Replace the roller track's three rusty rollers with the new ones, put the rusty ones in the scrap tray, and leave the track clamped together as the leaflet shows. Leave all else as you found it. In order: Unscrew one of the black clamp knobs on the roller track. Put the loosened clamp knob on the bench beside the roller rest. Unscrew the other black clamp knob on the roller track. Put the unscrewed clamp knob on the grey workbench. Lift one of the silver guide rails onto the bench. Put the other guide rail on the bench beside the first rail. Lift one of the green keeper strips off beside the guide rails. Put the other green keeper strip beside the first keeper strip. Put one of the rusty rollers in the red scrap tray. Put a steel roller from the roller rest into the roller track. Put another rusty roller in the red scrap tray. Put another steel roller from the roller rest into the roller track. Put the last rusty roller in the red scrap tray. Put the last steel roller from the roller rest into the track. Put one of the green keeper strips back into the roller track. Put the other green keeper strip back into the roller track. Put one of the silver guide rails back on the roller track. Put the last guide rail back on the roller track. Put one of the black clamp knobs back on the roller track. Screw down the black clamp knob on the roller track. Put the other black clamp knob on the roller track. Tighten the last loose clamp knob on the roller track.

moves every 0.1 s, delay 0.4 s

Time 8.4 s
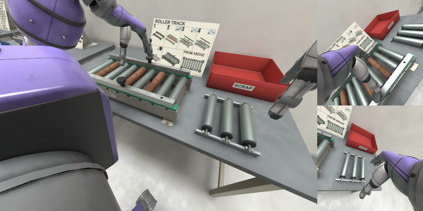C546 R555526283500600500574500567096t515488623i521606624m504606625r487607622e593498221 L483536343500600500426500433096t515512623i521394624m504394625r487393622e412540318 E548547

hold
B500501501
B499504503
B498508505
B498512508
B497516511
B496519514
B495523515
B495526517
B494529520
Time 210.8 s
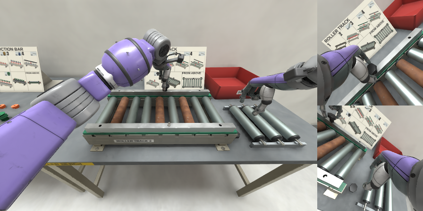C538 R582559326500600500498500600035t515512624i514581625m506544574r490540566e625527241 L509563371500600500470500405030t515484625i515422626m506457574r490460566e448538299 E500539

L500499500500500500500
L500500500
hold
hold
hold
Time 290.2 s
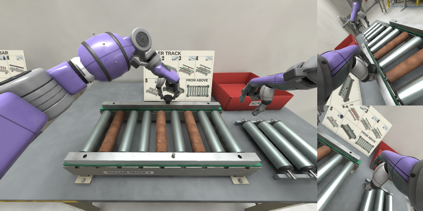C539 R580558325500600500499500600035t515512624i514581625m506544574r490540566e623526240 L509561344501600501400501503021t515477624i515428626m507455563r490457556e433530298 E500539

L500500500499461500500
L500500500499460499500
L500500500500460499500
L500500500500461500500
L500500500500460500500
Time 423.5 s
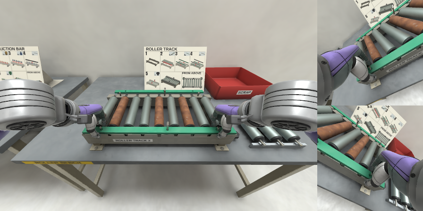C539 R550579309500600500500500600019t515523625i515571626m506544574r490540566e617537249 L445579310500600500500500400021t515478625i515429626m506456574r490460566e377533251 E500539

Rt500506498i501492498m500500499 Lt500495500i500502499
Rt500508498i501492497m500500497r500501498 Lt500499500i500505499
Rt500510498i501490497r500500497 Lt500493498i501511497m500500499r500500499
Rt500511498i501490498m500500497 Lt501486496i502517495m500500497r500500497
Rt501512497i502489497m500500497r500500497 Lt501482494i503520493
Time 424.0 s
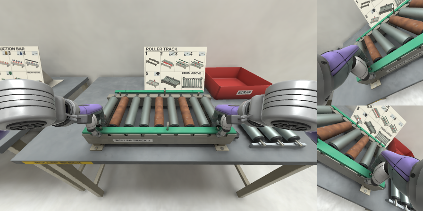C539 R550579309500600500500500600013t515527625i515566626m506544574r490540566e617537249 L445579310500600500500500400013t515473625i515435627m506456574r490460566e377533251 E500539

Rt501512497i502487497m500500497r500500497 Lm500500497r500500497
Rt501513496i502486496m500500497 Li503520494m500500497r500500497
Rt501514496i502485495m500500497r500501497 Lm500500497
Rt501516496i502484495m500500497 Lm500500497r500500497
Rt501517495i503483494m500500497r500501498
Li503520493m500500497r500499497
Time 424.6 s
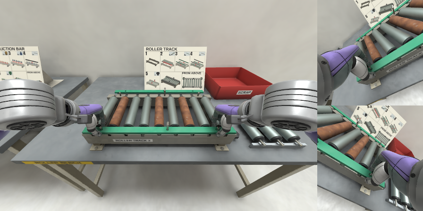C539 R550579309500600500500500600011t515528625i515564626m507544569r490540562e617537249 L445579310500600500500500400011t515471624i515436626m506456571r490460563e377533251 E500539

Rt501518495i503482494m500501498r500501498
hold
R500498500 L500498499m500500497r500499498
R500496500 L500496499
R500495500 L500495499
R500494499t502518494m500500499r500501499 L500494499m500499499r500498499
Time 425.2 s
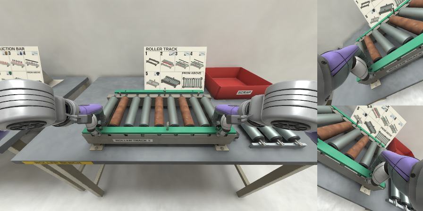C539 R550579309500600500500500600011t515529624i515564626m507545564r490542558e617537249 L445579310500600500500500400011t515472624i515436626m506456566r490459558e377533251 E500539

R500493500 L500493499
R500493500 L500493499
R500494500 L500493499
R500494499 L500493499
R501494499 L500493499
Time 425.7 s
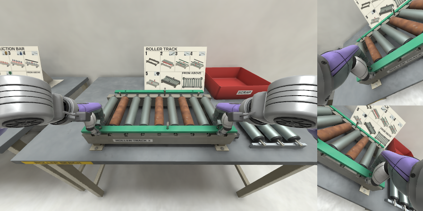C539 R550577309500600500500500600011t515529624i515564626m507545563r490543556e617537249 L445577309500600500500500400011t515471624i515436626m507455563r490457556e377532250 E500539

R501494500 L500494500
R500494500 L500493500
R500494500 L500493500
R500494500 L500493500
R500494500 L500494500
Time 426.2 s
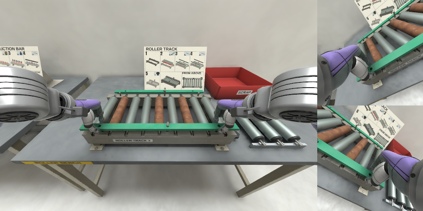C539 R550574309500600500500500600011t516529624i515564626m507545563r490543556e617536249 L445574309500600500500500400011t515471624i515436626m507455563r490456556e377531251 E500539

R500494500 L500494500
R500495500 L500494500
R500495500 L500494500
R500494500 L500494500
R500494500 L500494500
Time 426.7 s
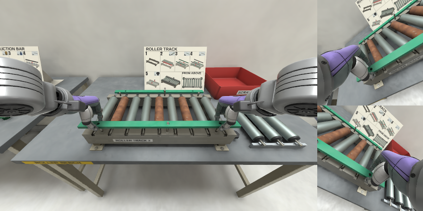C539 R550571309500600500500500600011t516529624i515564626m507545563r490543556e617535250 L445570309500600500500500400011t515472624i515437626m507455563r490456556e377530251 E500539

R500495500 L500494500
R500494500e500494500 L500494500
R500494500 L500494500
R500494500 L500494500
R500494500 L500494500
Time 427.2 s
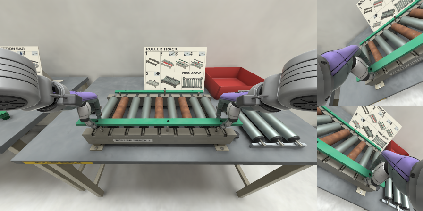C539 R550568309500600500500500600011t515529624i515564626m507545563r490543556e617534250 L445567310500600500500500400011t515472624i515437626m507455563r490456556e378529251 E500539

R500494500 L500494500
R500496500 L500495500
R500498500
hold
hold
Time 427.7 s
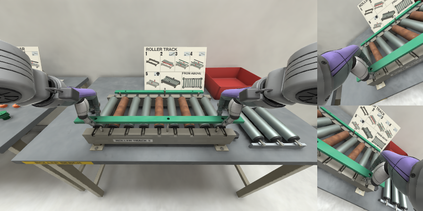C539 R550565309500600500500500600011t516529624i515564626m507545563r490543556e617532251 L445564310500600500500500400011t515472624i515437626m507455563r490456556e378529252 E500539

R500499502 L500499502
R500498505 L500498505
R500496508 L500497509
R500496511 L500497512
R500496516 L500497516
R500497520 L500497520
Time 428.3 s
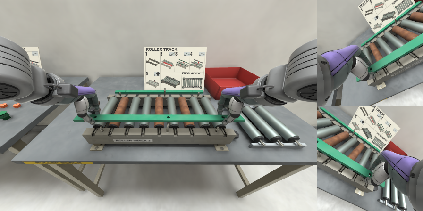C539 R550564310500600500500500600011t516529624i515564626m507545563r490543556e617532251 L445563310500600500500500400011t515472624i515437626m507455563r490456556e378528252 E500539

R500498524 L500498524e506497511
R500499527 L500499526
R500500528 L500500528
R500501528 L500500528
R500500528 L500500528
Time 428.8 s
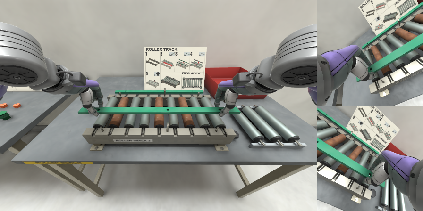C539 R550562318500600500500500600011t516529624i515564626m507545563r490543556e614532256 L445562319500600500500500400011t515472624i515437626m507455563r490456556e380528256 E500539

R500499528 L500500528
R500499529 L500500529e510497514
R500500530e488499515 L500499529
R500500529 L500498528
R500499528 L500499527
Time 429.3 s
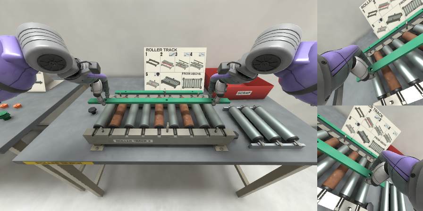C539 R553560337500600500500500600011t516529624i515564626m507545563r490543556e613530267 L448559336500600500501500400011t515472624i515437626m507455563r490456556e388525266 E500539

R500501528 L500501528
R500500529 L500500529
R500500528 L500500528
R500499528 L500499528
R500499528 L499499529
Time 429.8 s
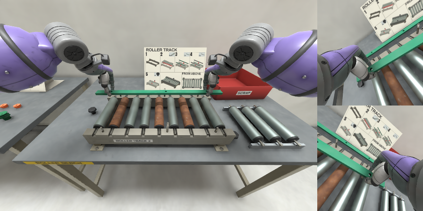C539 R553560353500600500500500600011t515529624i515564626m507545563r490543556e606530275 L448559352500600500501500400011t515472624i515437626m507455563r490456556e395524274 E500539

R499500528 L499500529
R500500529 L500501528
R501499529 L501500528
R501499528t500518495i503481494 L501499529
R501499528 L500500529
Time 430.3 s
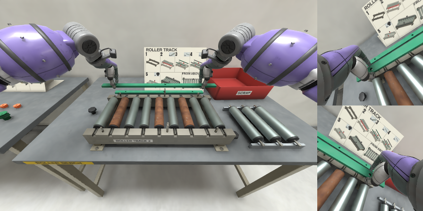C539 R553560368500600499500501600011t516529624i515564626m507545563r490543556e597529283 L448559368500600500501500400011t515472624i515437626m507455563r490456556e404524282 E500539

R500501528 L500502528
R500504527 L500505527
R500512523 L500511523
R500519518 L500519518
R500524511 L500524510
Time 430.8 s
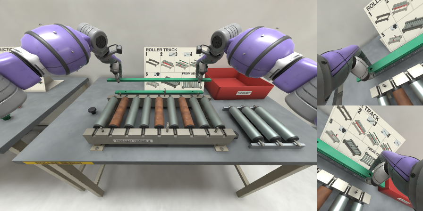C539 R553560384500600499500501600011t515529624i515564626m507545563r490543556e583528292 L448559384500600500501500400011t515472624i515437626m507455563r490456556e417524291 E500539

R499526505 L500527504
R500524501 L500524502
R500522500 L500522501
R500517500 L500517500
R500514499 L500513499e496504500
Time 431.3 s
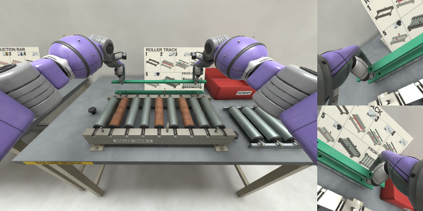C539 R553569394500600500500500600011t515529624i515564626m507545563r490543556e569529297 L448569393500600500501500400011t515472624i515437626m507455563r490456556e431527297 E500539

R500509500 L500509500
R500506500 L500506500
hold
hold
hold
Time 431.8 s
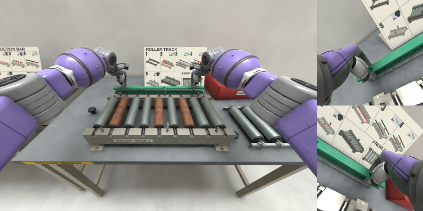C539 R551582391500600500500500600011t515529624i515564626m507545563r490543556e567537294 L446582391499600500500500400011t515472624i515437626m507455563r490456556e427535294 E500539

R500501500 L500501500
R500503500 L500502500
R500504500 L500503500
R500504500 L500504500
R500503500t502518495 L500503500
R500503500 L500502499
